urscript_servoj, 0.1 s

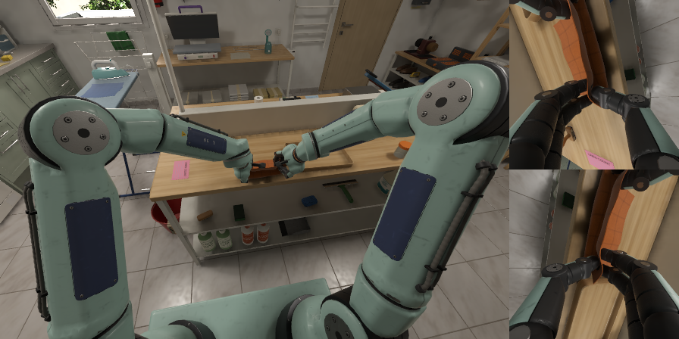R joints -10 20 -14 122 -20 8 -5, 623 -228 968, 51 16 -84, 82 18 54, 0, tips 0 -2 174, 15 16 177, -15 15 177. L joints -23 40 13 109 -88 37 71, 628 -75 970, 52 -17 -84, -81 21 -54, 0, tips 0 6 175, 15 -12 177, -15 -13 177. Torso joints 498. Camera 49 -13 1585, 68 -11 -72, -16 -99 0
servoj([-0.1754, 0.3557, -0.2400, 2.1351, -0.3573, 0.1412, -0.0819]) # right
rq_move(255) # right
set_thumb([0.000, -0.002, 0.174]) # right
set_index([0.015, 0.016, 0.177]) # right
set_middle([-0.015, 0.015, 0.177]) # right
servoj([-0.3932, 0.7007, 0.2336, 1.9004, -1.5412, 0.6379, 1.2452]) # left
rq_move(255) # left
set_thumb([0.000, 0.006, 0.175]) # left
set_index([0.015, -0.012, 0.177]) # left
set_middle([-0.015, -0.013, 0.177]) # left
set_torso([0.498])

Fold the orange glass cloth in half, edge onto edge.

servoj([-0.1516, 0.4207, -0.1955, 1.9797, -0.3824, 0.3516, -0.1528]) # right
set_thumb([0.000, 0.003, 0.172]) # right
set_index([0.015, 0.012, 0.176]) # right
set_middle([-0.015, 0.012, 0.176]) # right
servoj([-0.3086, 0.7651, 0.3242, 1.7390, -1.3393, 0.7596, 0.9062]) # left
set_thumb([0.000, 0.001, 0.173]) # left
set_index([0.015, -0.006, 0.175]) # left
set_middle([-0.015, -0.008, 0.175]) # left
